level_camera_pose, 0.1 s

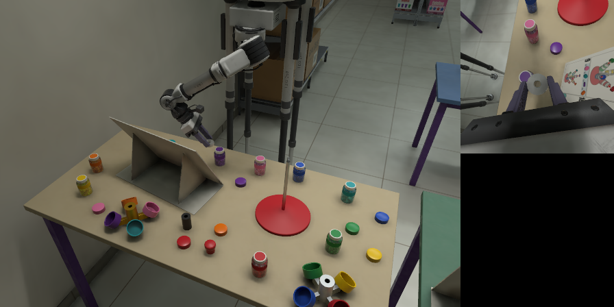R -104 782 1154, 60 79 -9, -15 0 -99, 40. Base. Camera 926, -1 59 81, 100 2 0
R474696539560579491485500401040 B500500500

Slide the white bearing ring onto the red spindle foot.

R482687527561579491485500401030
